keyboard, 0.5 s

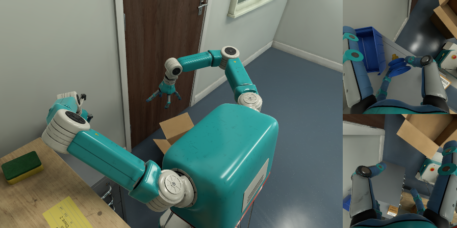R 16 800 1002, -18 98 0, 34 6 -94, 77, tips 0 -45 123, 96 0 108, 0 45 123, -89 0 114. L -346 786 777, -3 93 36, 81 -19 55, 41, tips 0 23 122, 96 0 108, 0 -31 127, -96 0 108. Camera 1545, 5 66 75, 100 -7 0

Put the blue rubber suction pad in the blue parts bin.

L> a35 f4 w24 i3 q20 l2 x15
